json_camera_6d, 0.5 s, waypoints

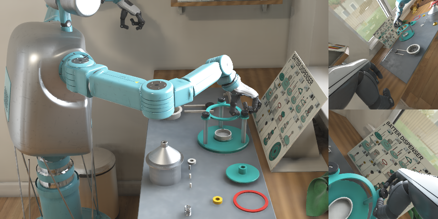R 277 21 1590, 2 90 44, 98 -11 19, 18, tips 17 23 107, 17 70 108, 7 43 69. L -140 -349 2034, 2 89 45, -95 -11 28, 20, tips 17 -23 106, 17 -71 108, 6 -44 74. Base. Camera 865, -3 -89 -45
{"right": {"position": [0.277, 0.021, 1.590], "rotation": [-0.219, -0.425, 0.878, 0.975, -0.115, 0.188], "gripper": 0.018, "thumb": [0.017, 0.023, 0.107], "index": [0.017, 0.070, 0.108], "middle": [0.007, 0.043, 0.069]}, "left": {"position": [-0.140, -0.349, 2.034], "rotation": [-0.304, 0.431, -0.849, -0.952, -0.115, 0.283], "gripper": 0.020, "thumb": [0.017, -0.023, 0.106], "index": [0.017, -0.071, 0.108], "middle": [0.006, -0.044, 0.074]}, "base": [0.000, 0.000, 0.000]}

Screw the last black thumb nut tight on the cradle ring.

{"right": {"position": [0.279, 0.020, 1.589], "rotation": [-0.914, -0.153, 0.375, 0.404, -0.415, 0.815], "gripper": 0.018, "thumb": [0.017, 0.023, 0.106], "index": [0.017, 0.070, 0.107], "middle": [0.007, 0.044, 0.073]}, "left": {"position": [-0.139, -0.349, 2.034], "rotation": [-0.304, 0.432, -0.849, -0.952, -0.115, 0.282], "gripper": 0.020, "thumb": [0.017, -0.022, 0.106], "index": [0.017, -0.072, 0.108], "middle": [0.006, -0.044, 0.074]}, "base": [0.000, 0.000, 0.000]}
